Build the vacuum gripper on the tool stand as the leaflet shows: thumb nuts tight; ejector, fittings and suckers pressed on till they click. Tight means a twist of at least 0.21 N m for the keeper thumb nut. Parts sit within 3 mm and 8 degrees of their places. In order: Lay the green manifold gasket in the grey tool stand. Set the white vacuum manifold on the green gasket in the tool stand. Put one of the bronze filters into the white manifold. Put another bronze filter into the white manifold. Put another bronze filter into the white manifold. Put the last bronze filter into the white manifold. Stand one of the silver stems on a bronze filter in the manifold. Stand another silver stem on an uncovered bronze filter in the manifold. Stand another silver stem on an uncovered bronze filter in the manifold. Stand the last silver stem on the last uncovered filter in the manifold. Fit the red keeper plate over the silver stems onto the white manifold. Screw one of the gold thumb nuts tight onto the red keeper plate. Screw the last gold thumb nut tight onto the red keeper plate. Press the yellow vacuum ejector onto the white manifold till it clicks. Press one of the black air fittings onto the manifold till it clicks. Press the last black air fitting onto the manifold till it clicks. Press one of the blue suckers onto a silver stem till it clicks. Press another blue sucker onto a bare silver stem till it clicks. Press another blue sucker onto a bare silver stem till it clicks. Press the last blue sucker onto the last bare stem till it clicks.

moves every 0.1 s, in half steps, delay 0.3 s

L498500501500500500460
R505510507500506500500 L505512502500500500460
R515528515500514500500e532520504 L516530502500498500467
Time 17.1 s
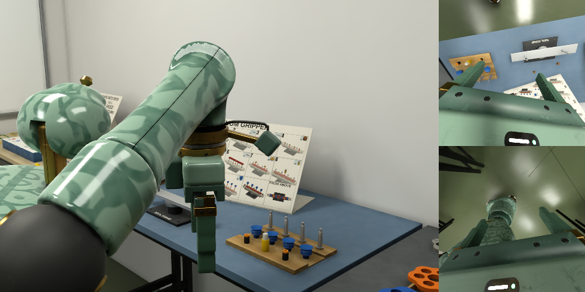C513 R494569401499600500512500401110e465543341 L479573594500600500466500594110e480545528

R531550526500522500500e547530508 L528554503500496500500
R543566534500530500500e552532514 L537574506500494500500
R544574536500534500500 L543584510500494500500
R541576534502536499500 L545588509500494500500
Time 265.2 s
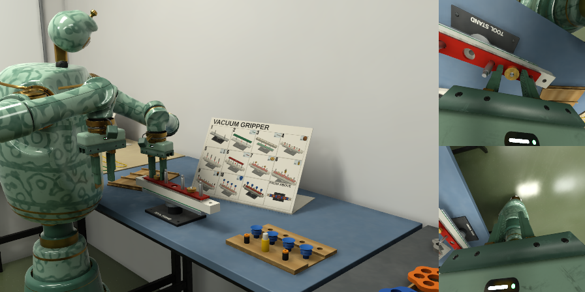C513 R427592548500600500429500429028e375548499 L447619646500600500416500555037e449586716

L499498502501394498500e511468506
L500498500500396500500
L498498499500396500500
L500498500500396500500
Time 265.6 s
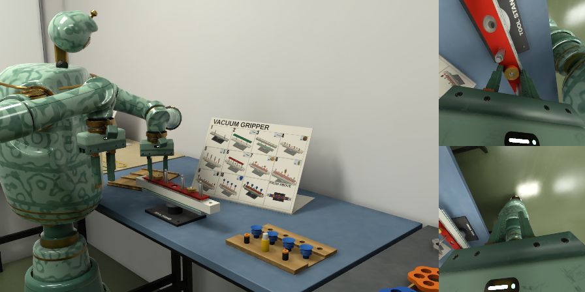C513 R427592548500600500429500429028e375548499 L447620646500600500402500479037e452579718

L499498502500396500500e507476504
L499500502500396500500
L498500499500396500500
L498498499500396500500
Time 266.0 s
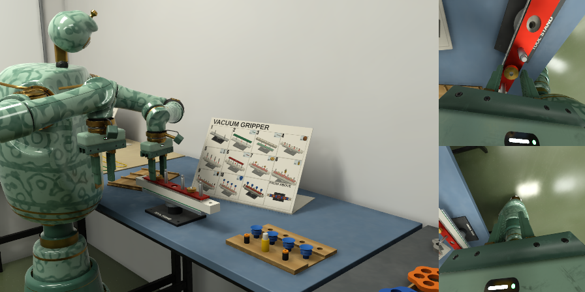C513 R427592548500600500429500429028e375548499 L447619646500600500447500415037e454572719

L498498499502396501500e505472497
L500498500502396501500
L500498500501396498500
L499500502501396498500
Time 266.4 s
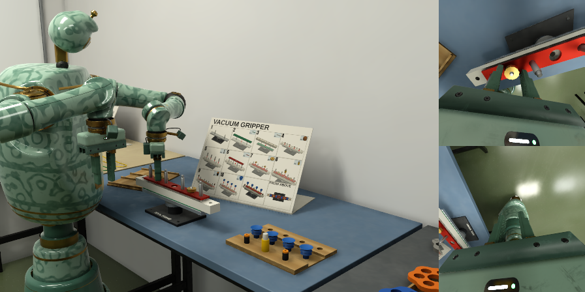C513 R427592548500600500429500429028e375548499 L447619646500600499525499403037e456566719

L499500502500396500500e504478501
L500498500500396500500
L500498500502396501500
L500498500502396501500
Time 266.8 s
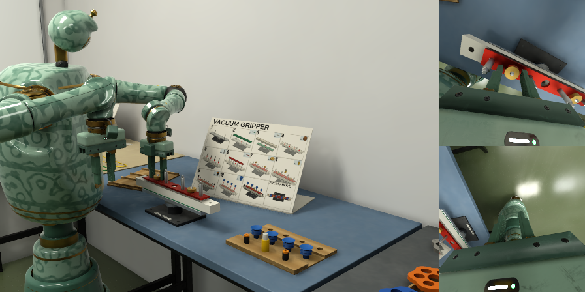C513 R427592548500600500429500429028e375548499 L447619647501600500587499451037e457559719

L500498500500396500500e501478496
L497498501500396500500
L497500501500396500500
L500500500500396500500
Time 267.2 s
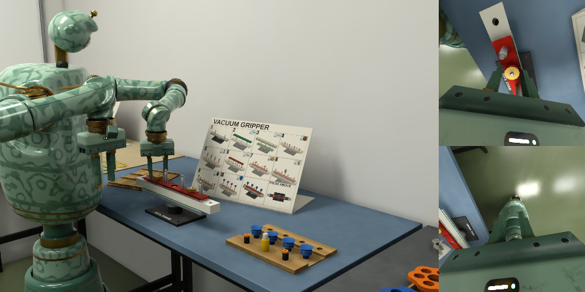C513 R427592548500600500429500429028e375548499 L447619647500600500596500528037e458553718

L500498500500396500500
L498498499500396500500e500478494
L498498499500396500500
L499498502500396500500
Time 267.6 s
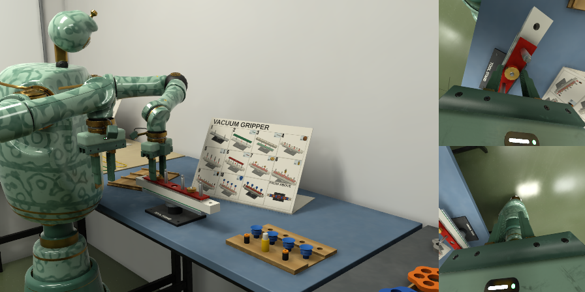C513 R427592548500600500429500429028e375548499 L447620647500600500546500589037e458547717

L499498502502404501500
L500500500502440501500
L500500500500480500500
hold
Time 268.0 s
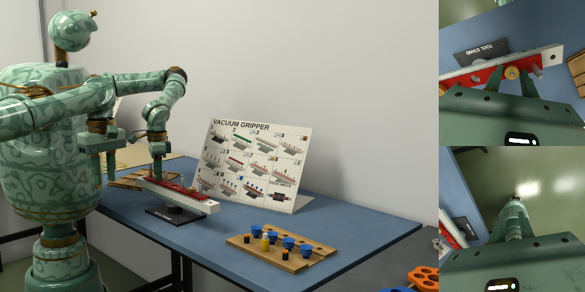C513 R427592548500600500429500429028e375548499 L447619647500600500469500595037e458542715

L498498499500500500463
hold
L500500500
hold
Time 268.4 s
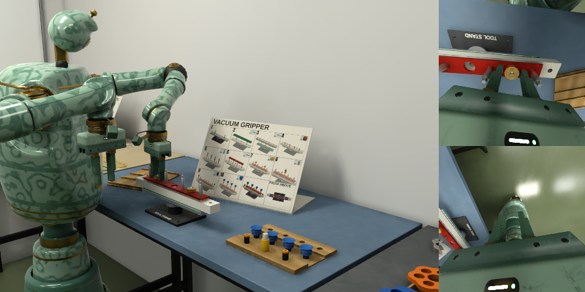C513 R427592548500600500429500429028e375548499 L447619647500600500444500583037e458539714

hold
hold
L500500500500546500500
L500500500498590499500e501530511
L500500500498604499500
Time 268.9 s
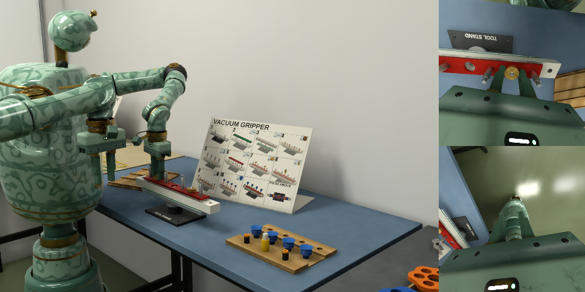C513 R427592548500600500429500429028e375548499 L447619647500600500444500583029e458539714

L500500500498604499500
L500500500498604499500
L500500500497604501500e499532510
L500500500499604502500
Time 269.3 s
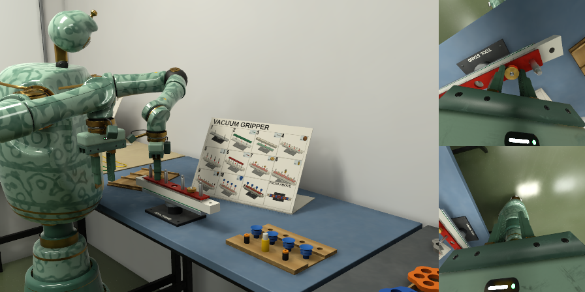C513 R427592548500600500429500429028e375548499 L447619647500600501505499600029e458544716

L501500498497604501500
L499500497497604501500e498532508
L499500497497606501500
L499500497497606501500
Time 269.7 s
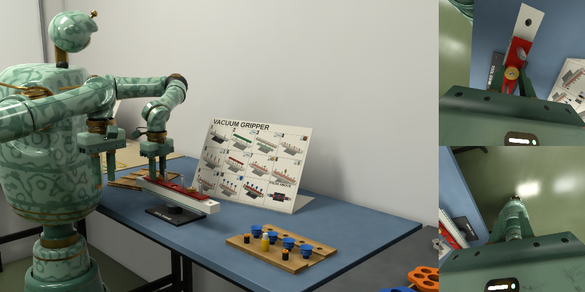C513 R427592548500600500429500429028e375548499 L447619647500600501575500566029e458549717

L498500499499604502500
L498500499499604502500e494532504
L498500499499604502500
L498500499499604502500
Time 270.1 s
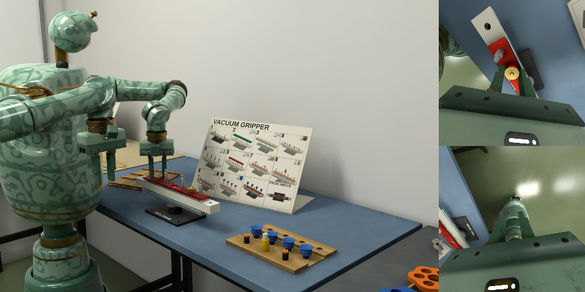C513 R427592548500600500429500429028e375548499 L447619647500600500600500491029e457555718

L496500499499604502500
L496500499499606502500e495532503
L496500499499604502500
L496500499499604502500
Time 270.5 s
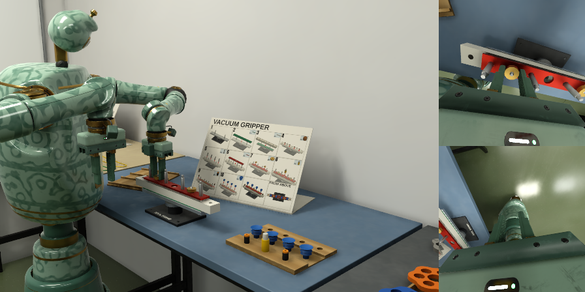C513 R427592548500600500429500429028e374548499 L447619647501600500563500423029e456562719

L496500499499606502500e492534499
L496500499499604502500
L496500501499604502500
L496500501499606502500e490532497
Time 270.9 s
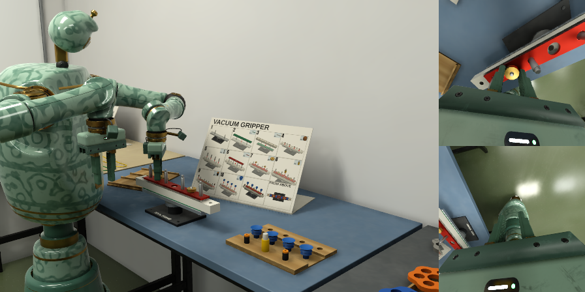C513 R427592548500600500429500429028e375548499 L447619647501600500488500401029e455568719

L496500501499606502500
L496500501499604502500
L497500501499604502500e487534496
L497500501499604504500
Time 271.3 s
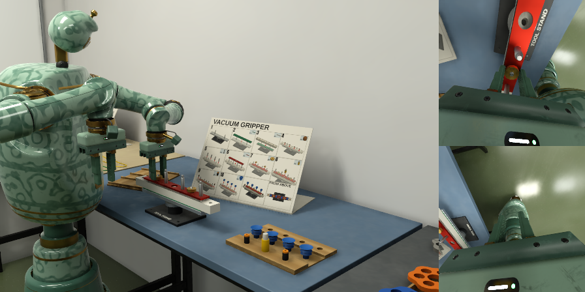C513 R427592548500600500429500429028e375548499 L447619646501600500420501440029e453575719

L497500501499604504500
L497500501499606502500e487534489
L497500501499598502500
L498500499499560502500
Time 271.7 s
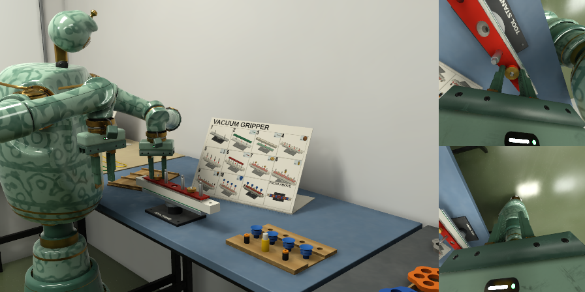C513 R427592548500600500429500429028e374548499 L447619646500600500401500515029e451581718

hold
hold
hold
L497500501500500500510
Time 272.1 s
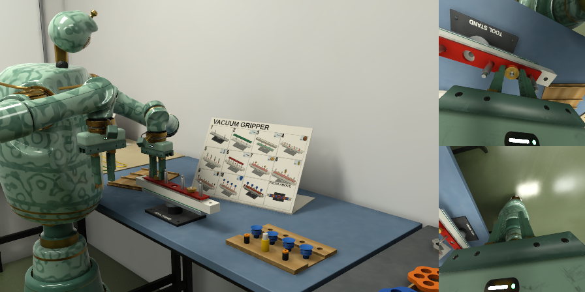C513 R427592548500600500429500429028e375548499 L447619646500600500425500566029e448587716

L498498499500500500508
hold
hold
L499500502500476500500
L499500502500434500500
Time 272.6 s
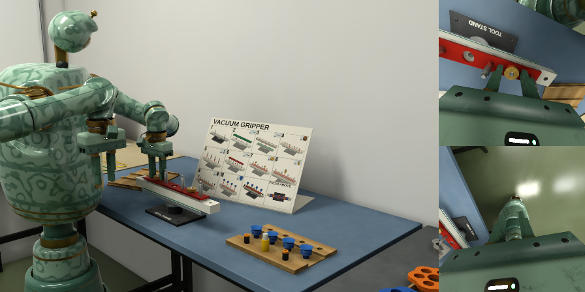C513 R427592548500600500429500429028e375548499 L447619646500600500425500566037e448587716

L500498500500406500500e511474506
L500498500500400500500
L500500500500398500500
L499500502500398500500e511470506
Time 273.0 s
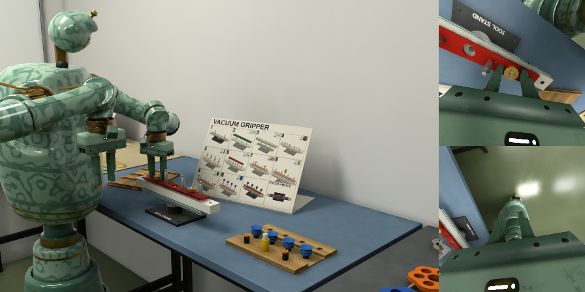C513 R427592548500600500429500429028e375548499 L447619646500600500412500547037e450585717

L499498502500398500500
L498498499501398498500
L498498499501398498500e508472501
L500498500500398500500
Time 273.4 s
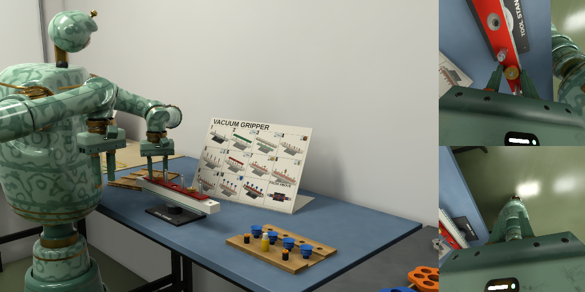C513 R427592548500600500429500429028e375548499 L447619646500600500404500471037e452578718

L499500502500398500500
L499500502500398500500
L500498500500398500500e506476500
L500498500500398500500
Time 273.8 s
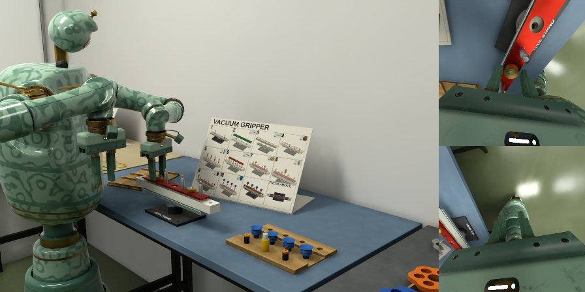C513 R427592548500600500429500429028e375548499 L447619646500600500453500412037e454572719

L498500499500398500500
L498498499502398501500
L500498500502398501500e505476497
L500498500500398500500
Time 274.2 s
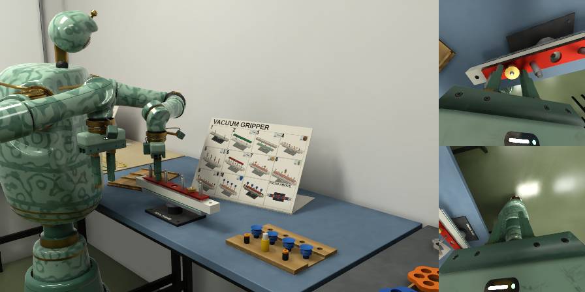C513 R427592548500600500429500429028e375548499 L447619647500600500519500402037e456566719

L499500502501398498500
L499500502500398500500
L500498500500400500500
L500498500500398500500e502478494
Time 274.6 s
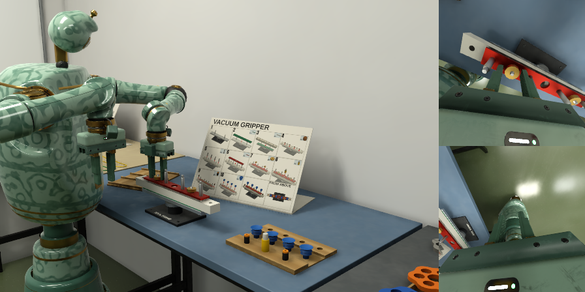C513 R427592548500600500429500429028e375548499 L447619646500600500588500453037e457560719

L498500499500398500500
L497500501500398500500
L499498502502422501500
L500498500502464501500
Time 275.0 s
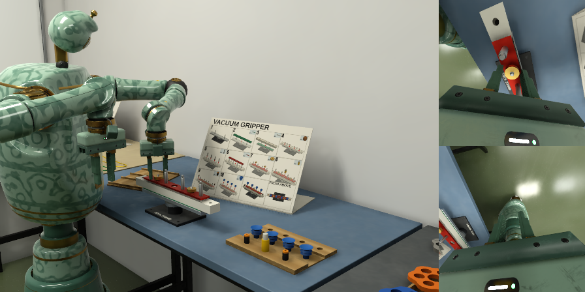C513 R427592548500600500429500429028e375548499 L447620647500600500596500529037e457553718

hold
hold
L500500500498500499463
hold
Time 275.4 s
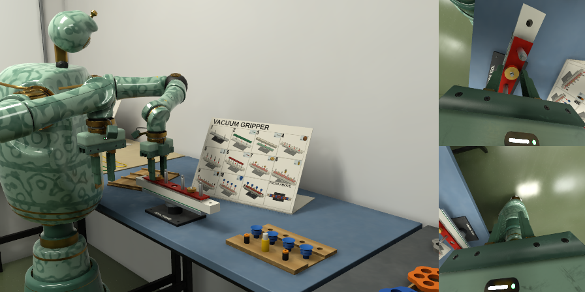C513 R427592548500600500429500429028e375548499 L447620647500600501566500575037e458549717

hold
hold
hold
hold
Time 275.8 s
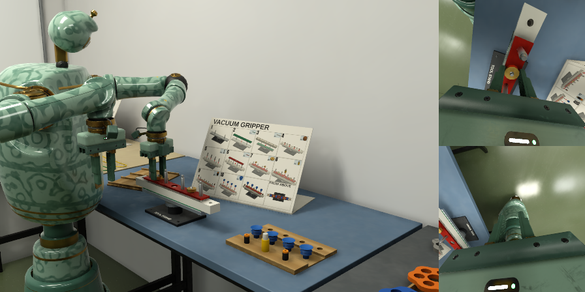C513 R427592548500600500429500429028e375548499 L447620647500600500566500575029e458549717

L498500499500544500500
L498500499499586502500e498526506
L498500499499600502500
L496500499499600502500
L496500499499600502500e498530508
L496500499499600502500
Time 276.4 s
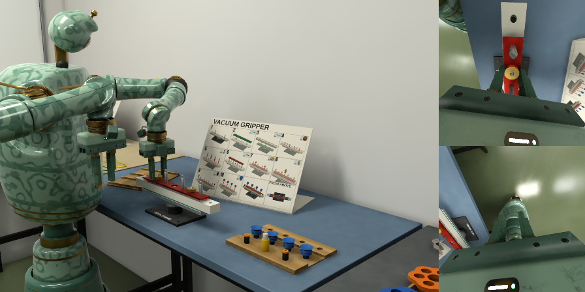C513 R427592548500600500429500429028e375548499 L447620647500600500591500542029e458552718

L496500501499600502500
L496500501499600502500
L496500501499602502500e494532504
L494500500499594502500
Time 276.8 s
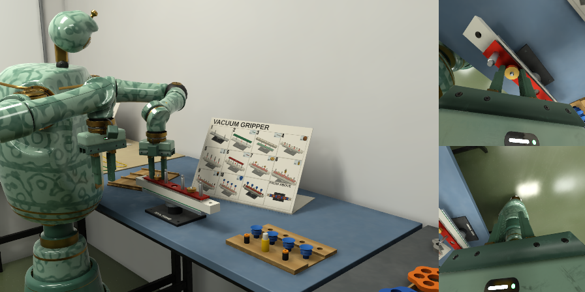C513 R427592548500600500429500429028e375548499 L447620647501600500595499467029e457557718

L494500500499558502500
L496500501499522502500
hold
hold
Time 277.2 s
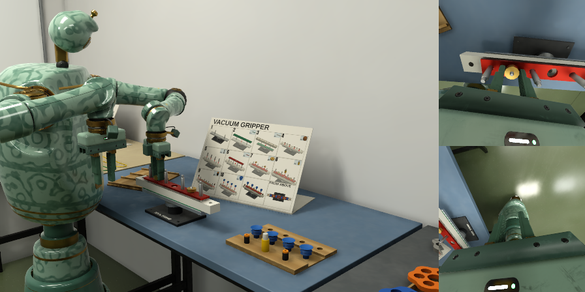C513 R427592548500600500429500429028e375548499 L447620646501600500552500414029e456563719

L497500501500538500500
L497500503500578500500
L497500503500590500500e494528500
L497500501499592502500
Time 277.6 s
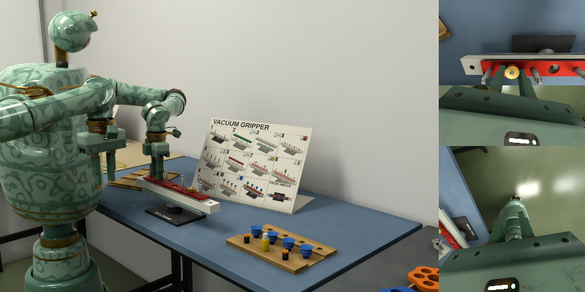C513 R427592548500600500429500429028e375548499 L447620646500600500548500412029e456564719

L497500501499594502500
L499500502500594500500
L500500500500594500500e492530499
L500500500500592500500
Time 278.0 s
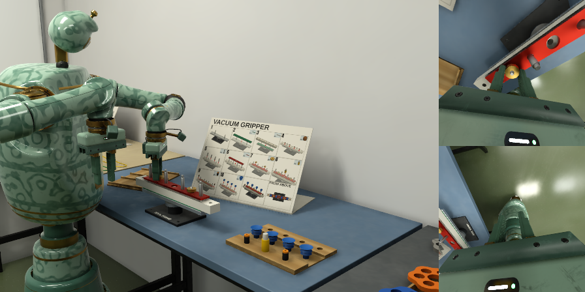C513 R427592548500600500429500429028e375548499 L447620647499600500479500402029e455569719

L498500499500590500500
L498500499500588500500
L499500497499554502500
L497500497499518502500
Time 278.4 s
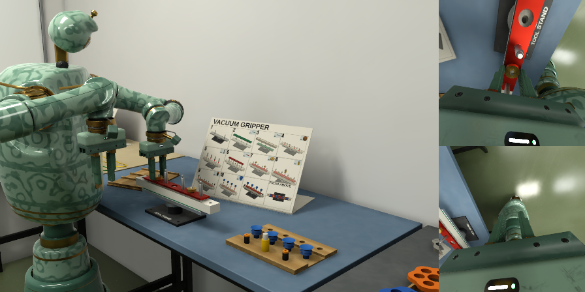C513 R427592548500600500429500429028e375548499 L447619647500600500421500439030e453574719

hold
L496500499
L496500499500508500500e496512499
L496500499500540500500
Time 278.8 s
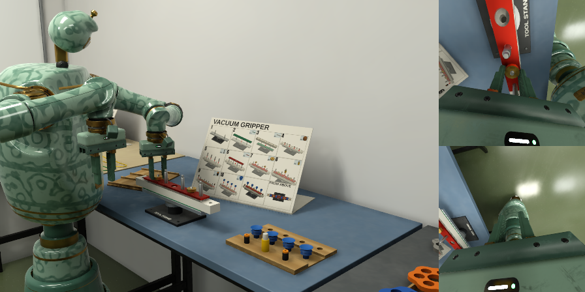C513 R427592548500600500429500429028e375548499 L447619647500600500406500467028e453577719

L496500499497576501500
L497500497499592502500
L496500499499586502500
L496500499499554502500
